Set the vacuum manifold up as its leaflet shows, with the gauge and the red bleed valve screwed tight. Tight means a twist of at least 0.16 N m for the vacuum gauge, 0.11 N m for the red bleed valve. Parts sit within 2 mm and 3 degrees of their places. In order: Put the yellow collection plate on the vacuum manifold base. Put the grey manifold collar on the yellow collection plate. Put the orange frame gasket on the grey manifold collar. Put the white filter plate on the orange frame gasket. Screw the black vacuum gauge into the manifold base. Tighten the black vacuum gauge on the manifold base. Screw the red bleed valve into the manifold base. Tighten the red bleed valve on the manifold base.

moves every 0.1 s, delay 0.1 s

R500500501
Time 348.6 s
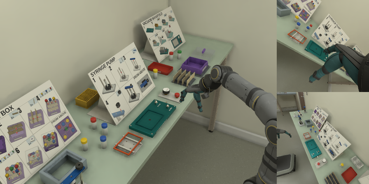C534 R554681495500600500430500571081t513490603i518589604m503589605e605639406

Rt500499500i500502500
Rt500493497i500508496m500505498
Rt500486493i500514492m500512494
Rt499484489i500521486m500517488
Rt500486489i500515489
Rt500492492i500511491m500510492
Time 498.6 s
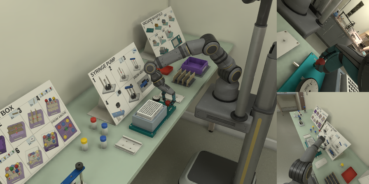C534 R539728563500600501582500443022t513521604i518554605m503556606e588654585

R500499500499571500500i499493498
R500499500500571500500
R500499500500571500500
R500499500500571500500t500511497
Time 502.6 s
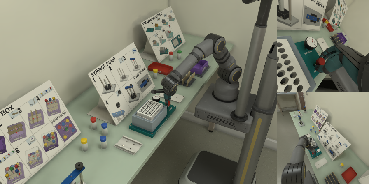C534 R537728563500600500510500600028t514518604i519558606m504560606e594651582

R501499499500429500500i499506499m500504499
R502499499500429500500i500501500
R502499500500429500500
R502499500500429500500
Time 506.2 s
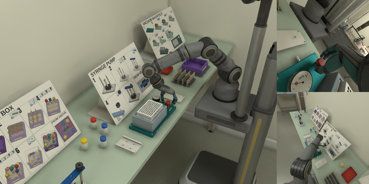C534 R538728564500600500597500477033t513517604i518562605m504562605e585658582

Rt500504500i500495500m500495500
Rt500504500i500495500m500495500
Rt500504500i500495500m500495500
Rt500499500i500497500m500501500
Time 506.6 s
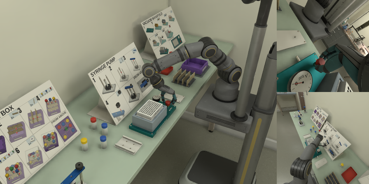C534 R538728564500600500597500477024t513520605i518556606m504557606e585658582

Rt500504499m500499499
R500500501500502500500t500508498i499496499m500498499
R500500501500518500500
R501500501500539501500t500508498i500495498m500496499
R501500501500557501500e520479513
R502499500500567500500t501507499
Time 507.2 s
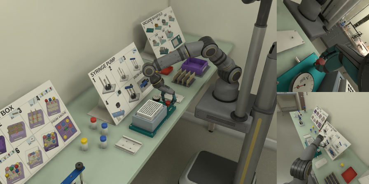C534 R538728564500600501593500464022t513521604i518556605m503557605e585656584

R501499500499570500500t501508499i499495499
R501499499499571500500t502509498i499494499
R500499500499571500500t502511498m500496499
R500499499500571500500i500493498
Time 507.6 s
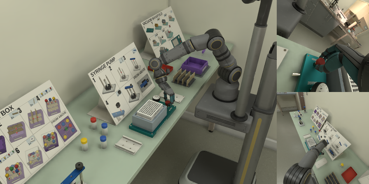C534 R539728563500600501547501412022t513521604i518555605m503556605e595648589

R500499500499570500500t501511497
R500499500500570500500
R500499500499566500500
R500500500500561500500
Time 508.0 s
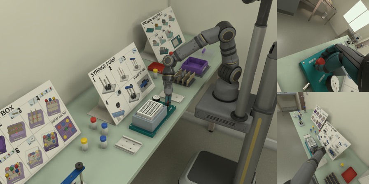C534 R539728563500600501474501404021t513521604i518555605m503556605e609641596

R500500501500554500500
R499499501500546501500
R499499500500539501500
R499499500500534501500
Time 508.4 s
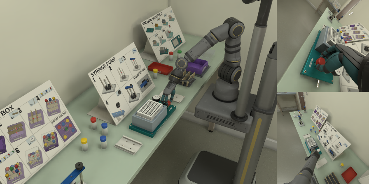C534 R539728563502600501426502432021t512523604i519556605m503557605e620639602

R499499500500532501500
R499499500500533501500
R499499500500536501500t503509498m501494498
R498499501501538501500
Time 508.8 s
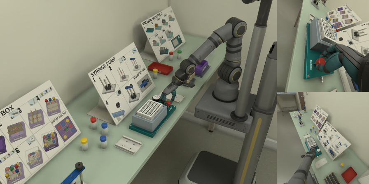C534 R539728562501600499405501468021t512523604i519556605m503557605e622639601

R498499501501542501500
R497499501501551501500
R497499501501560501500
R497499502501567501500
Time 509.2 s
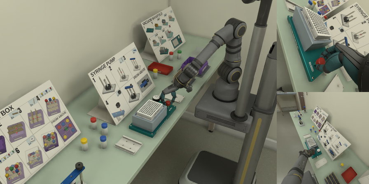C534 R538728562501600499401501511021t513523604i519556605m504558605e620639599

R498499502502570501500
R498499502502571500500
R499499502502571500500
R499499502501571500500
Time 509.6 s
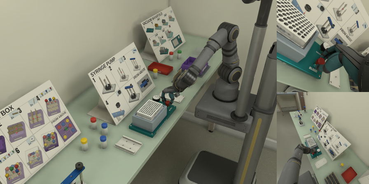C534 R538728562500600498432501573021t513522604i519555605m504557605e609642591

R499499502501571500500
R500499503501571499500
R500499502501565499500
R500499502501546499500
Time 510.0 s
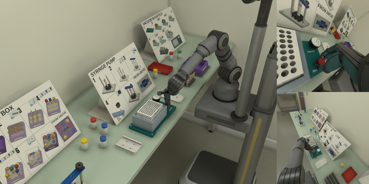C534 R537728563499600499501501600021t513522604i519555605m504557605e596649584

hold
hold
hold
R500499501500501499500
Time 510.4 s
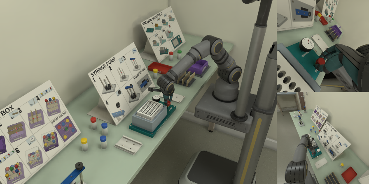C534 R537728563499600500539500592021t513522604i519555605m504557605e590654581

hold
hold
R500498501t501506499i499495499m500497499
Rt500501500i500499500m500499500
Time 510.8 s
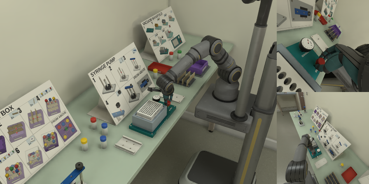C534 R537728563500600500540500592022t513522604i519556605m504557605e589654581

R500499501t500499500i500501500m500501500
R500500501500497500500t500499500i500501500m500501500
R500500501500479500500t500498500i500502500m500502500
R500500500500459500500t500498500i500502500m500503500
R500500500500441500500t500494500i500507500m500507500
R500500499500433500500t500493500i500508500m500507500
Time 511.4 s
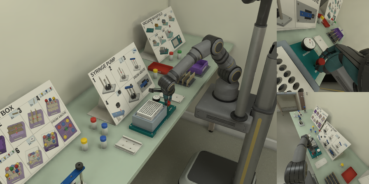C534 R537728563500600500525500597027t513519604i519558606m504559606e591653582

R501499499500430500500i499506500
R501499499500429500500i499503500
R502499499500429500500
R502499499500429500500
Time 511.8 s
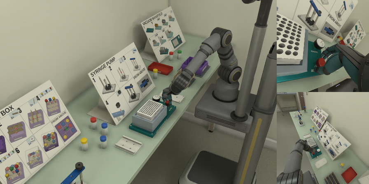C534 R537728563500600500455500589041t513513604i518566606m504566606e603645588

R502499500500430500500
R502499500500431500500
R503499501499439500500
R502499501499447501500
